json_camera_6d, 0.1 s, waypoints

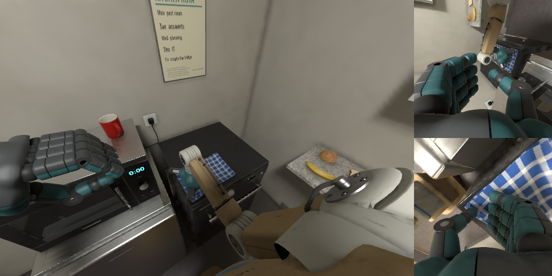R -69 276 759, 0 76 65, 15 -64 75, 25, tips 0 -27 180, 43 24 183, 14 24 183, -14 24 183, -43 24 183. L -237 73 327, 68 7 73, -39 88 27, 26, tips 0 27 180, 43 -24 183, 14 -24 183, -14 -24 183, -43 -24 183. Head -31 39. Camera 734, 0 -77 -63
{"right": {"position": [-0.069, 0.276, 0.759], "rotation": [-0.988, -0.099, 0.118, 0.154, -0.639, 0.754], "gripper": 0.025, "thumb": [0.000, -0.027, 0.180], "index": [0.043, 0.024, 0.183], "middle": [0.014, 0.024, 0.183], "ring": [-0.014, 0.024, 0.183], "little": [-0.043, 0.024, 0.183]}, "left": {"position": [-0.237, 0.073, 0.327], "rotation": [0.619, 0.467, -0.632, -0.386, 0.881, 0.274], "gripper": 0.026, "thumb": [0.000, 0.027, 0.180], "index": [0.043, -0.024, 0.183], "middle": [0.014, -0.024, 0.183], "ring": [-0.014, -0.024, 0.183], "little": [-0.043, -0.024, 0.183]}, "head": [-0.549, 0.681]}

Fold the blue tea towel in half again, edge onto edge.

{"right": {"position": [-0.066, 0.256, 0.754], "rotation": [-0.988, -0.098, 0.118, 0.154, -0.639, 0.754], "gripper": 0.029, "thumb": [0.000, -0.029, 0.180], "index": [0.043, 0.026, 0.183], "middle": [0.014, 0.026, 0.183], "ring": [-0.014, 0.026, 0.183], "little": [-0.043, 0.026, 0.183]}, "left": {"position": [-0.236, 0.074, 0.327], "rotation": [0.616, 0.463, -0.637, -0.384, 0.883, 0.270], "gripper": 0.026, "thumb": [0.000, 0.028, 0.180], "index": [0.043, -0.024, 0.183], "middle": [0.014, -0.025, 0.183], "ring": [-0.014, -0.025, 0.183], "little": [-0.043, -0.024, 0.183]}, "head": [-0.536, 0.678]}
